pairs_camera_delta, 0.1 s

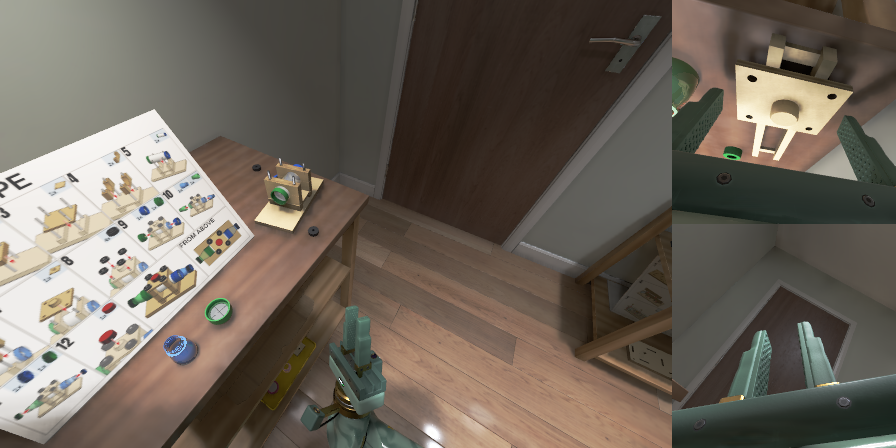R 34 153 406, 3 -98 -18, 42 18 -89, 26. L -709 136 451, 26 30 92, -84 -39 36, 103. Base. Head 3 48. Camera 1220, 0 -67 -74

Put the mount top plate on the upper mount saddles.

R: position x=+0 y=+0 z=+0 | L: position x=+2 y=+3 z=+10 rotation rx=+0.3 ry=-0.3 rz=+0.2 | base forward=+0 left=+0 turn_left=+0.0
